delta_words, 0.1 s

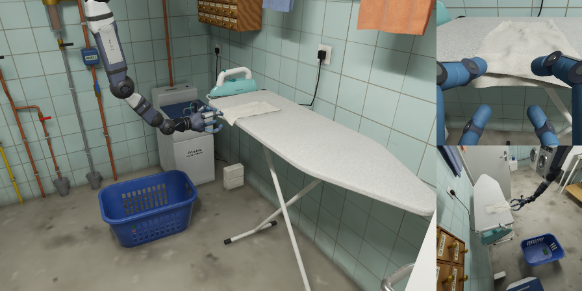R -18 599 1398, 86 7 51, 32 71 -63, 66, tips 0 -41 146, 41 0 146, 0 41 147, -40 0 147. Base. Camera 1466, -1 47 88, 100 2 0

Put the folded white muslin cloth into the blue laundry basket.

R right 16 near 14 cw 2 open 1t500500500i500500500m500500500r500500500 B500500500
